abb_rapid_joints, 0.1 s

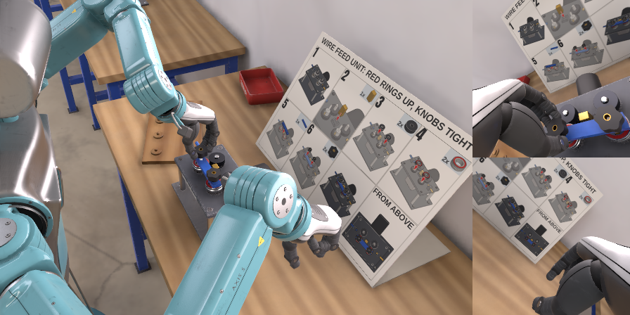R joints 112 74 -68 110 81 -84 32, 546 -368 191, 0 0 -100, 100 6 0, 18, tips 15 23 124, 15 70 125, 7 44 74. L joints 140 2 -100 103 91 -97 124, 483 -13 156, 0 0 -100, -88 -48 0, 22, tips 16 -28 124, 25 -66 125, 6 -66 125. Torso joints 146. Base. Camera 263 -729 773, 30 70 -65, 93 -38 2
T_ROB_R: MoveAbsJ [112.4,74.2,-68.2,110.1,80.8,-83.5,31.9], vmax, fine, tool0;
T_ROB_R: g_MoveTo 18.5;
T_ROB_R: Set_thumb [15.2,23.4,124.4];
T_ROB_R: Set_index [14.9,70.2,125.4];
T_ROB_R: Set_middle [6.6,43.7,73.6];
T_ROB_L: MoveAbsJ [139.8,2.2,-99.6,103.0,90.5,-97.3,124.2], vmax, fine, tool0;
T_ROB_L: g_MoveTo 22.5;
T_ROB_L: Set_thumb [15.7,-28.4,124.3];
T_ROB_L: Set_index [24.6,-66.0,125.2];
T_ROB_L: Set_middle [6.3,-65.7,125.0];
Set_torso [146.4];
Set_base [0.0,0.0,0.0];

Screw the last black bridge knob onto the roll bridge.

T_ROB_R: g_MoveTo 18.9;
T_ROB_R: Set_thumb [15.4,23.6,124.3];
T_ROB_R: Set_index [14.8,69.8,125.4];
T_ROB_R: Set_middle [6.6,43.8,73.8];
T_ROB_L: MoveAbsJ [139.3,2.2,-100.0,103.3,90.1,-97.0,124.7], vmax, fine, tool0;
T_ROB_L: g_MoveTo 7.5;
T_ROB_L: Set_thumb [17.7,-48.2,118.4];
T_ROB_L: Set_index [22.8,-55.7,122.2];
T_ROB_L: Set_middle [6.2,-57.5,122.0];
Set_base [-0.1,0.2,0.0];
